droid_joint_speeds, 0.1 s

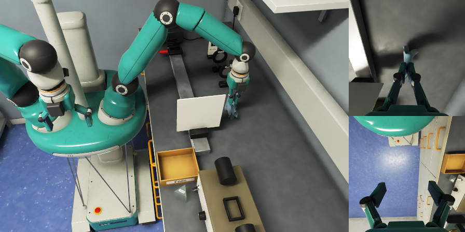R joints -49 27 78 -13 90 51, 368 51 269, 0 0 -100, 0 100 0, 96. L joints 72 6 95 -7 60 -69, 170 623 95, 0 0 -100, 0 100 0, 6. Torso joints 535. Camera 872 263 823, -66 11 -74, 16 99 1

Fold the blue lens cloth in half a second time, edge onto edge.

[0.00, 0.00, 0.00, 0.00, 0.00, 0.00, 0.00, 0.00, 0.00, 0.00, 0.00, 0.00, 0.00, 0.95, 0.000]
